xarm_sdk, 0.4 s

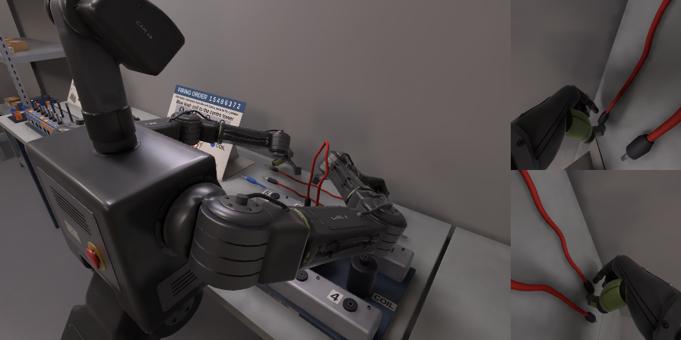R 636 -234 23, -5 -62 -79, 100 -8 0, 12, tips 16 27 124, 15 66 125, 7 43 75, -10 40 66, -21 39 59. L 668 178 25, 5 61 -79, -100 8 0, 13, tips 15 -27 125, 15 -67 125, 6 -43 74, -10 -40 66, -22 -39 60. Base. Camera -155 -435 602, 65 57 -50, 65 -76 -2
right.set_servo_cartesian([636.2, -234.0, 23.4, -179.8, 38.2, 85.8])
right.set_gripper_position(109)
right.move_thumb(15.6, 27.3, 124.5)
right.move_index(15.1, 66.4, 125.1)
right.move_middle(6.6, 43.0, 74.5)
right.move_ring(-10.1, 40.4, 66.1)
right.move_little(-21.4, 38.5, 59.2)
left.set_servo_cartesian([668.4, 177.9, 25.2, 179.8, 38.1, -94.6])
left.set_gripper_position(117)
left.move_thumb(14.8, -27.0, 124.6)
left.move_index(15.1, -67.0, 125.1)
left.move_middle(6.4, -43.5, 74.3)
left.move_ring(-10.2, -40.0, 65.9)
left.move_little(-21.7, -38.7, 59.6)
base.move(0.0, 0.0, 0.0)

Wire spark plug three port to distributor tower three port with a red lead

right.set_servo_cartesian([635.5, -234.0, 12.0, -179.9, 38.2, 85.7])
right.set_gripper_position(21)
right.move_thumb(14.9, 35.6, 124.5)
right.move_index(15.2, 59.8, 125.2)
right.move_middle(6.5, 43.1, 74.7)
right.move_ring(-10.2, 40.2, 66.0)
right.move_little(-20.8, 38.6, 59.0)
left.set_servo_cartesian([667.9, 176.8, 13.1, 179.9, 38.0, -94.6])
left.set_gripper_position(10)
left.move_thumb(14.9, -35.9, 124.7)
left.move_index(16.1, -56.6, 126.1)
left.move_middle(6.4, -42.8, 73.6)
left.move_ring(-10.3, -40.3, 65.4)
left.move_little(-21.5, -38.6, 59.6)
